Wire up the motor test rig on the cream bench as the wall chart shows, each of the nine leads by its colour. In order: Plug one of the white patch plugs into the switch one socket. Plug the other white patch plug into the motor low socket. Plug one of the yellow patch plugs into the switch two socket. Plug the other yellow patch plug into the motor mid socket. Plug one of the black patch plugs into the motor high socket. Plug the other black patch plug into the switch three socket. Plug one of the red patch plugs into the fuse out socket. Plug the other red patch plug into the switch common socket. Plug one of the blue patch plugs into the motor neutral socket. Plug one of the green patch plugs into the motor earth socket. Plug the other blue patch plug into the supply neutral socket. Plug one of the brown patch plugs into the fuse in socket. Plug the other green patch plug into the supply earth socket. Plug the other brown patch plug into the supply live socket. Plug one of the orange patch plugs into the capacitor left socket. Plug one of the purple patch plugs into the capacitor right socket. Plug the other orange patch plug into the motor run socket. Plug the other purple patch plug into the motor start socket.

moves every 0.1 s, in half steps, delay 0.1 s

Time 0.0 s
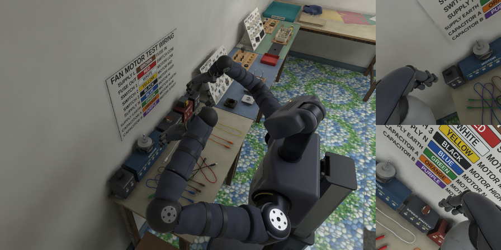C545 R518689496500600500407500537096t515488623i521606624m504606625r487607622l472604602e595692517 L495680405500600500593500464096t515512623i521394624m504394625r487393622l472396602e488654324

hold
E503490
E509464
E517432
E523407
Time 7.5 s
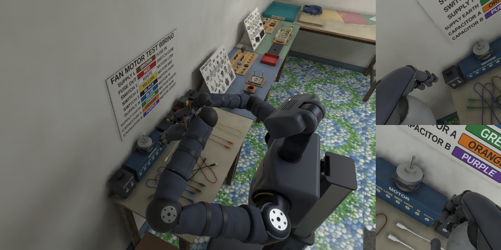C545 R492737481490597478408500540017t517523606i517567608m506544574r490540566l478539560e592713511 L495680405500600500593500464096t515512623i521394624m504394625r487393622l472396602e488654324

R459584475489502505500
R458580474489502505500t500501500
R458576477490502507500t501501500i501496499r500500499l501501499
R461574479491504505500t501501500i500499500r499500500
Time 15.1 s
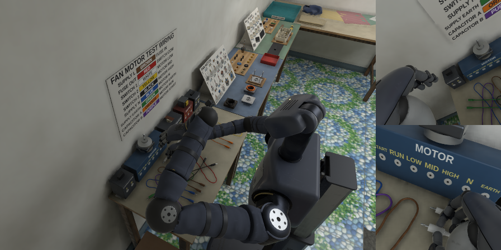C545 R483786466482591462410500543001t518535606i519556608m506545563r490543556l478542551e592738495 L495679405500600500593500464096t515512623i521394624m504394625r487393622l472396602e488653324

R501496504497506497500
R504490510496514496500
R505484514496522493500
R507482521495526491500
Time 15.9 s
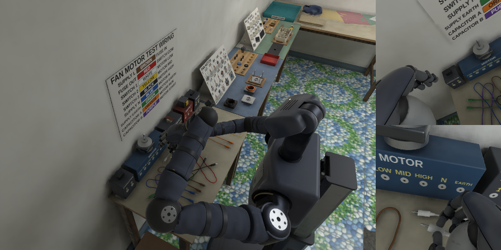C545 R485781473479590462427512567001t518535606i519556608m506545563r490543556l478542551e592739495 L495680405500600500593500464096t515512623i521394624m504394625r487393622l472396602e488653324

R507488521493530493500
R507492521493532493500
R507492521493532496500e497510489
R508496523494530497500
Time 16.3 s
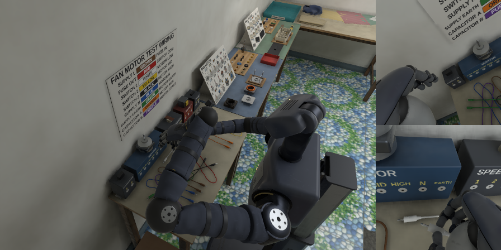C545 R486778477474589462445519581001t518535606i519556608m506545563r490543556l478542551e591739495 L495679405500600500593500464096t515512623i521394624m504394625r487393622l472396602e488653324

R508498523494530497500
R505498523494532497500
R504500521494532497500
R502502523494530497500
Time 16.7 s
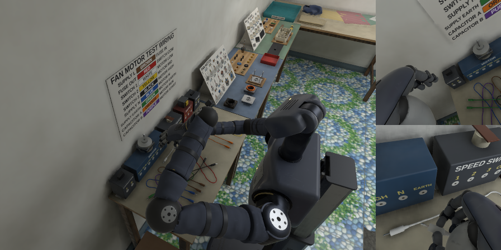C545 R487778483467588465466524591001t518535606i519556608m506545563r490543556l478542551e591741492 L495680405500600500593500464096t515512623i521394624m504394625r487393622l472396602e488653324

R504502524494530497500e492500500
R504500524496532499500e490490507
R502500526496532499500e490484513
R502502526496532499500e488482514
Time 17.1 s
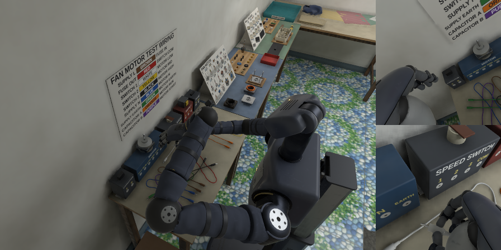C545 R488778488461587470489528595001t518535606i519556608m506545563r490543556l478542551e589741492 L495679405500600500593500464096t515512623i521394624m504394625r487393622l472396602e488653324

R502502526496532499500e487484512
R502502523496532501500e488484511
R502502523496530501500e488484511
R502502526497530500500e486484511
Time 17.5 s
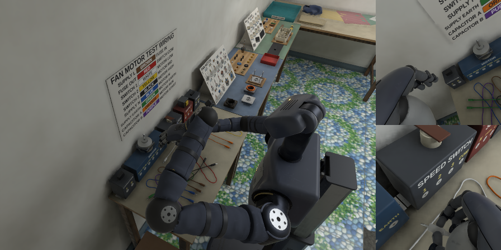C545 R488779494454586477512531594001t518535606i519556608m506545563r490543556l478542551e586737495 L495680405500600500593500464096t515512623i521394624m504394625r487393622l472396602e488653324

R501504527497532500500e483484508
R500508525497532500500e484484507
R500508523497528500500e484482507
R501506518499522501500e486484508
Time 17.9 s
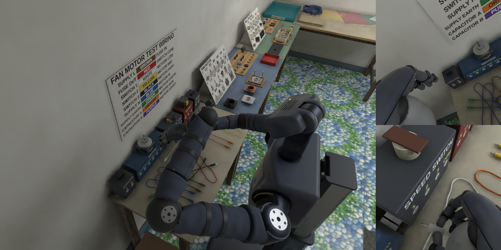C545 R488780500450585487534534588001t518535606i519556608m506545563r490543556l478542551e583734497 L495679405500600500593500464096t515512623i521394624m504394625r487393622l472396602e488653324

R501504516500516500500e490486507
R501504510500512500500e491490505
hold
hold
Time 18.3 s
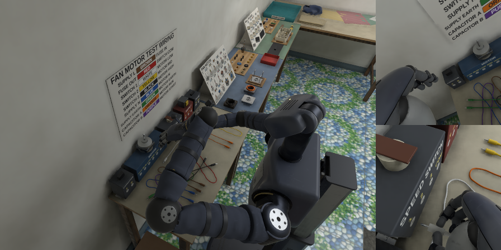C545 R488781503448585492544534583001t518535606i519556608m506545563r490543556l478542551e581731498 L495680405500600500593500464096t515512623i521394624m504394625r487393622l472396602e488653324

hold
R500498500
R496498501
R493500501
R493500501
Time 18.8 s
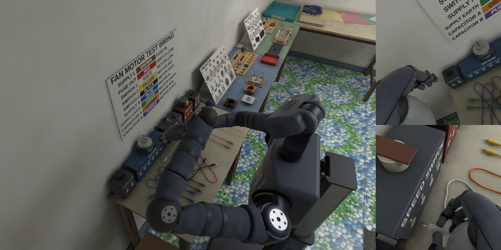C545 R487781503448585492544534583001t518535606i519556608m506545563r490543556l478542551e580731498 L495679405500600500593500464096t515512623i521394624m504394625r487393622l472396602e488654324

R494500503
R493500504
R493500501
R494500503
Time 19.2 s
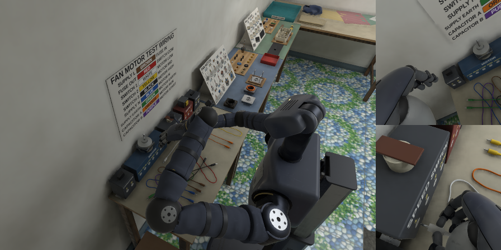C545 R486781504448585492544534583001t518535606i519556608m506545563r490543556l478542551e579731498 L495680405500600500593500464096t515512623i521394624m504394625r487393622l472396602e488654324

hold
R499500501
R497500500
R496500501
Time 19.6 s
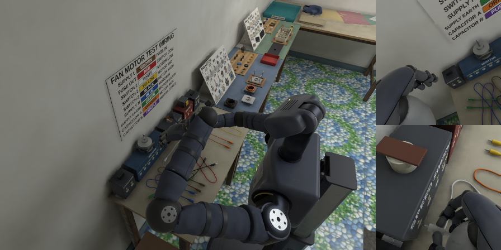C545 R485781504448585492544534583001t518535606i519556608m506545563r490543556l478542551e578730498 L495680405500600500593500464096t515512623i521394624m504394625r487393622l472396602e488654324

R496500501
R496500501
R496500501e494488506
R497500503e494484508
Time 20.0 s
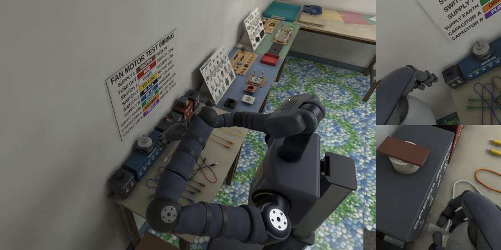C545 R484782504448585492544534583001t518535606i519556608m506545563r490543556l478542551e577730497 L495680405500600500593500464096t515512623i521394624m504394625r487393622l472396602e488654324

R496498504e494488506
Rt501507497i501493497
R494498503t501508496i501492496
R493498504t502509496i502491495
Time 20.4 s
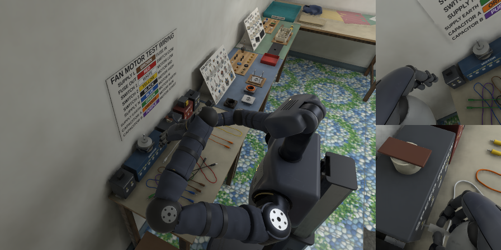C545 R484781505448585492544534583001t517535606i519556608m506545563r490543556l478542551e576728498 L495679405500600500593500463096t515512623i521394624m504394625r487393622l472396602e488653324

R500500500t502511495i502490494
Rt502512494i502489493
Ri503488493
hold
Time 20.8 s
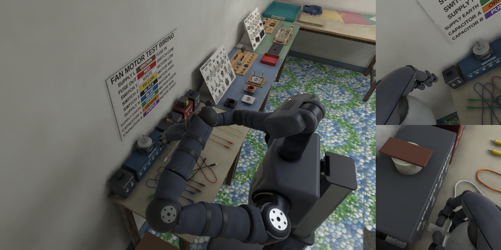C545 R484782505448585492544534583000t518535606i522556609m506545563r490543556l478542551e576728498 L495680405500600500593500464096t515512623i521394624m504394625r487393622l472396602e488653324

hold
hold
Rt501510495i502490494m500500499
Rt501506498i501494497r500501499l500501499
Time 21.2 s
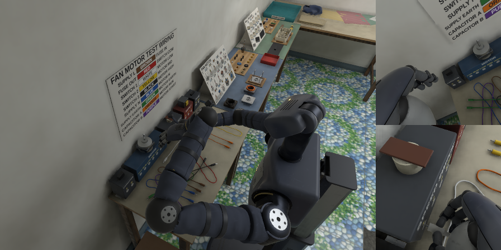C545 R483781505448585492544534583000t518535606i519555608m506545563r490543556l478542551e576728498 L495680405500600500593500464096t515512623i521394624m504394625r487393622l472396602e488653324

R499500501
Rr500501500
Rt501506497
R497500503
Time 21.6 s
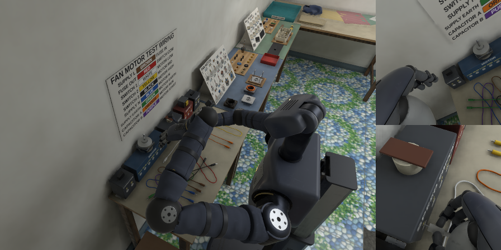C545 R483781505448585492544534583001t518535606i519555608m506545562r490543555l478543550e576728498 L495679405500600500593500464096t515512623i521394624m504394625r487393622l472396602e488653324

hold
R496500501t501507497m500500501l501499501
R494500503t502508496i502492495
R493500504t502510496i502491495
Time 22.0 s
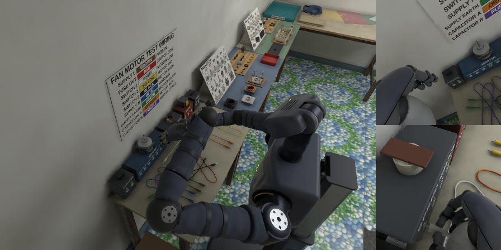C545 R483781505448585492544534583000t517535606i519556608m506545562r490544556l478542551e576728498 L495679405500600500593500464096t515512623i521394624m504394625r487393622l472396602e488653324

Rt502511495i502490494
R491500503t503512494i502489493
Rt503513493i502488492
R493500504
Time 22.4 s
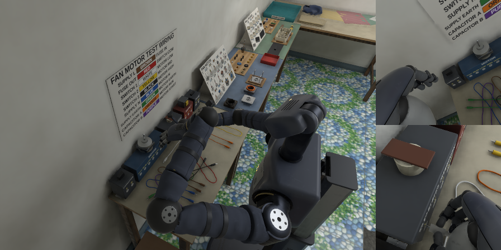C545 R483781505448585492544534583000t516535606i519555608m506545563r490544556l478542551e575728498 L495679405500600500593500463096t515512623i521394624m504394625r487393622l472396602e488653324

R491500505
R490500504
R490500504
R490500504
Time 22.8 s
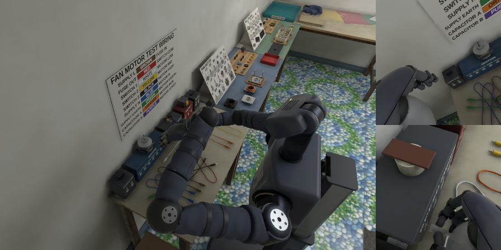C545 R483781505448585492544534583000t516535606i519556608m506545563r490544556l478542551e575728498 L495679405500600500593500463096t515512623i521394624m504394625r487393622l472396602e488653324

hold
R490500504
hold
Rt505515493i502486491
Rt506520488i504481486r500499500
Rt506521488i504480486
hold
Rt506521487
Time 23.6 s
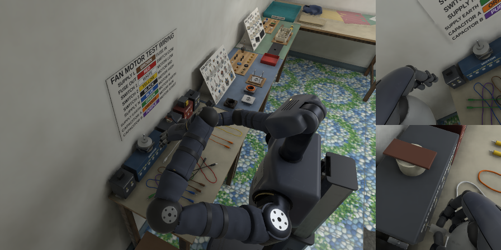C545 R482781505448585492544534583000t516535606i519555608m506545563r490543556l478542551e575728498 L495679405500600500593500464096t515512623i521394624m504394625r487393622l472396602e488653324

R490500504
R489500505
hold
R487500507
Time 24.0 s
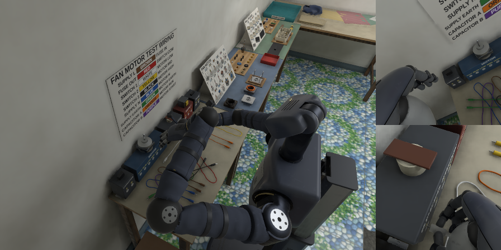C545 R482781505448585492544534583000t516535606i519555608m506545563r490543556l478542551e575728498 L495679404500600500593500464096t515512623i521394624m504394625r487393622l472396602e488653324

hold
R486500508
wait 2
R486500508
hold
R486500508
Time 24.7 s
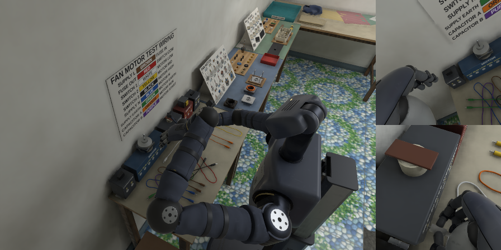C545 R482781506449585492544534583000t516535606i519555608m506545563r490543556l478542551e574728498 L495679404500600500593500464096t515512623i521394624m504394625r487393622l472396602e488653324

hold
Rt504521487
hold
hold
hold
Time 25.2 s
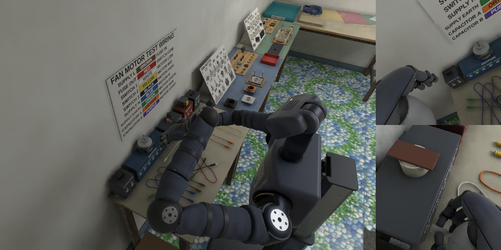C545 R481781506448585492544534583000t515535606i519555608m506545563r490543556l478542551e574727498 L495679404500600500593500464096t515512623i521394624m504394625r487393622l472396602e488653324

R486502508
R484502510
R484502510
R484502510
R484504510
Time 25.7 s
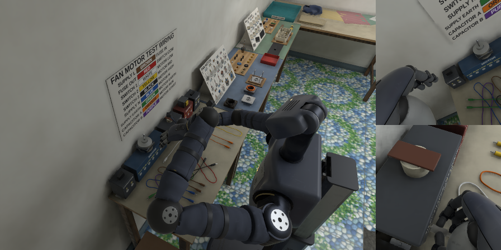C545 R481781506448585492544534583000t514536606i519555608m506545563r490543556l478542551e573727497 L496679404500600500593500464096t515512623i521394624m504394625r487393622l472396602e488653324

R484504510
R483504508
R481504510
hold
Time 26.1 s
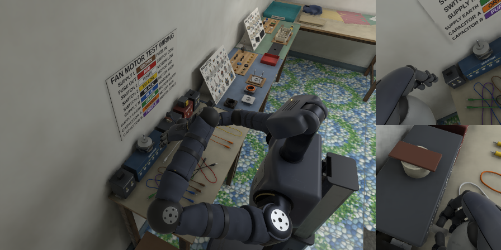C545 R481781506448585493544534583000t514536605i519556608m506545563r490543556l478542551e573727497 L496679404500600500593500464096t515512623i521394624m504394625r487393622l472396602e488653324

hold
hold
R489502505
R493502504
R494502503
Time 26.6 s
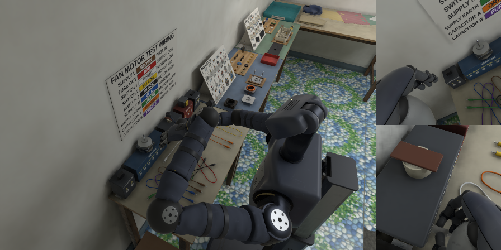C545 R480781506448585493544534583000t514536605i519556608m506545563r490543556l478542551e573727497 L495679404500600500593500464096t515512623i521394624m504394625r487393622l472396602e488653324

R497502500
R499502499
R501502499
R504502496
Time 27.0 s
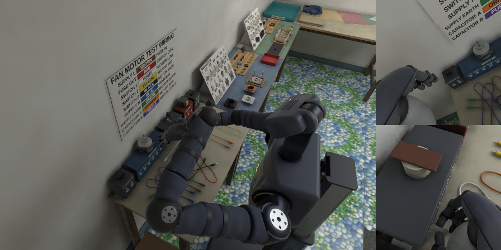C545 R481781506448585493544534583000t515536606i519555608m506545563r490543556l478542551e574727498 L495679405500600500593500464096t515512623i521394624m504394625r487393622l472396602e488653324

R506504494
R506504494
hold
hold
R501498499500500500500
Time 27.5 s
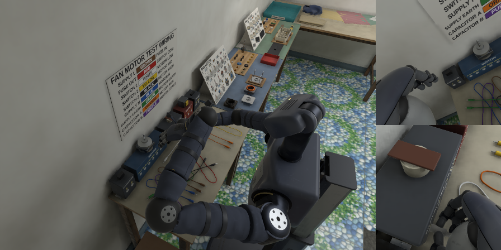C545 R481781506448585492544534583000t516535606i519555609m506545563r490543556l478542551e574727498 L495680405500600500593500464096t515512623i521394624m504394625r487393622l472396602e488653324

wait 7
Rt502515491i503485490
Rt501505498i501495498
Rt500499500i500501500
R500500500t500498500i499502500
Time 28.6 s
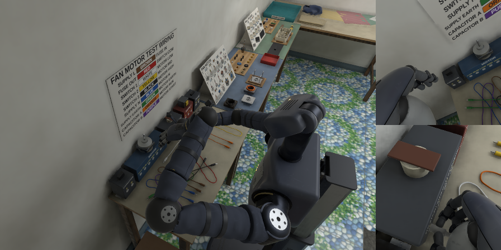C545 R481781506448585492544534583000t516535606i519556609m506545563r490543556l478542551e574727498 L495680405500600500593500464096t515512623i521394624m504394625r487393622l472396602e488653324

Rt500496501i499503499
Rt500495501i499505499r500500501
R500500500t499487500i498515499m500499505r500498504l501498503
Rt499482503i497520499m500500506r500499504l500498505
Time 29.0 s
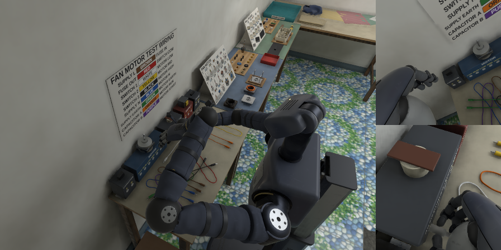C545 R481781506448585492544534583008t516530607i518560608m506545563r490543557l478541551e574727498 L495680405500600500593500464096t515512623i521394624m504394625r487393622l472396602e488653324

Rt497483507i497519505m500500506r500498507l500499504
Rt498490505m500500506l500500502
Rt500496502m500499505r500499505l500500502
Ri500501501r500500502
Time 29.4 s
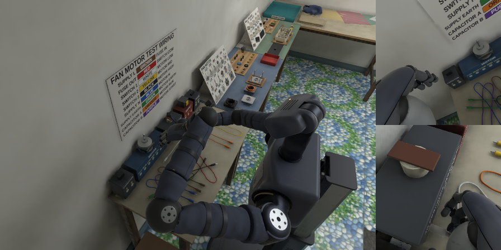C545 R481781506448585492544534583036t514512613i515582613m506544571r490540564l478540556e574727498 L495679405500600500593500464096t515512623i521394624m504394625r487393622l472396602e488653324

Rm500500502l500500502
Rr500500501
Rl501500502
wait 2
R514486495
R530474488
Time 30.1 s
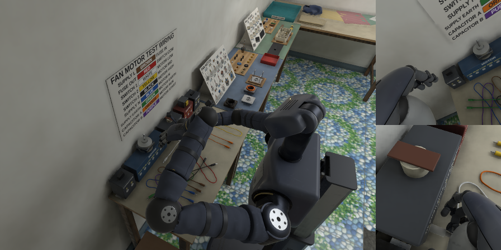C545 R481781506448585492544534583037t515511612i515582613m506544574r490540566l479540559e574727498 L495680405500600500593500464096t515512623i521394624m504394625r487393622l472396602e488653324

R537472478500492497500
R536478471503484497500
R523486472506476497500
R509494475506470497500
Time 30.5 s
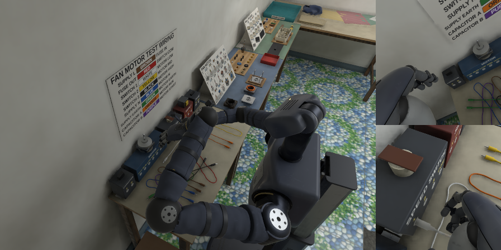C545 R488776502449586490539533586037t515511612i515582613m506544574r490540566l479540559e581726502 L495679405500600500593500463096t515512623i521394624m504394625r487393622l472396602e488653324

R500498475506466497500
R498500474506466497500
R496498473506468500500
R496498473506468500500
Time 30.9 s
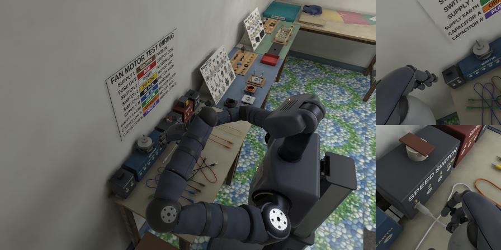C545 R489775496454587483518528594037t515511612i515582613m506544574r490540566l479540559e584724504 L495680405500600500593500464096t515512623i521394624m504394625r487393622l472396602e488653324

R496498476507468499500
R493498476506468500500
R492498474507466502500
R493498476507466502500
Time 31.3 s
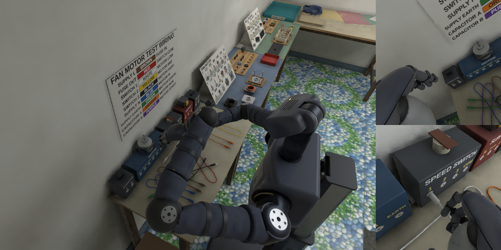C545 R489775490459588476494523597037t515511612i515582613m506544574r490540566l479540559e585723505 L495680405500600500593500464096t515512623i521394624m504394625r487393622l472396602e488653324

R492500477507468502500
R491500479507468502500
R489502477506468503500
R489504477506468503500
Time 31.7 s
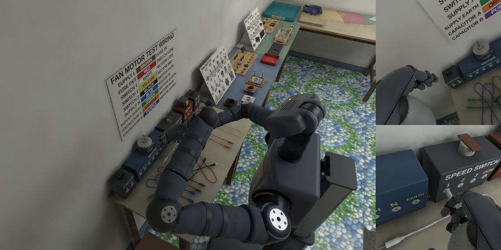C545 R487774484465589472469517594037t515511612i515582613m506544574r490540566l479540559e586721506 L495679405500600500593500464096t515512623i521394624m504394625r487393622l472396602e488653324

R488504476506468503500
R489506477507468504500
R488510479506468506500
R486514480506468506500
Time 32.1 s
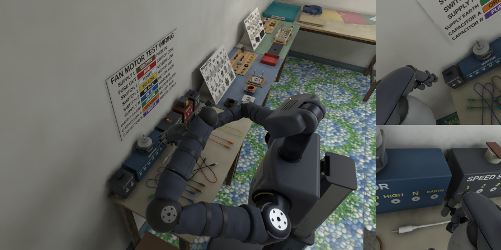C545 R485776479470590468447512584037t515511612i515582613m506544574r490540566l479540559e586721506 L495680405500600500593500464096t515512623i521394624m504394625r487393622l472396602e488653324

R485516478504468504500
R483516477504468504500
R482518478506468506500
R483518480504468507500
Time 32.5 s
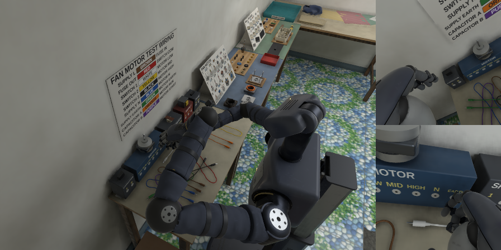C545 R481779474476590465428507569037t515511612i515582613m506544574r490540566l479540559e585721506 L495680405500600500593500464096t515512623i521394624m504394625r487393622l472396602e488653324

R485516484503472506500
R488514487503478506500
R490510490501484504500
R493506493503488503500
